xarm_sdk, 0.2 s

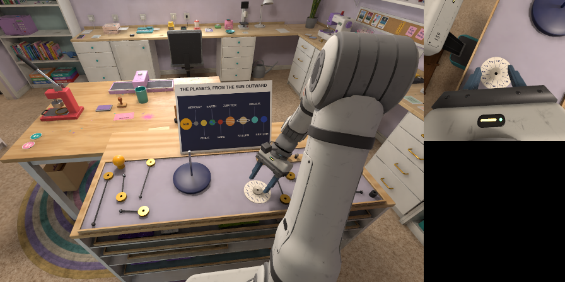R 410 -75 70, -24 44 -86, 88 47 0, 60. Base. Camera 7 140 658, 73 -8 -67, -11 -99 0
arm.set_servo_cartesian([409.9, -75.4, 69.6, -179.9, -30.2, 118.2])
arm.set_gripper_position(464)
base.move(0.0, 0.0, 0.0)

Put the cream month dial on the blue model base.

arm.set_servo_cartesian([410.9, -75.5, 58.4, -180.0, -30.1, 118.3])
arm.set_gripper_position(410)
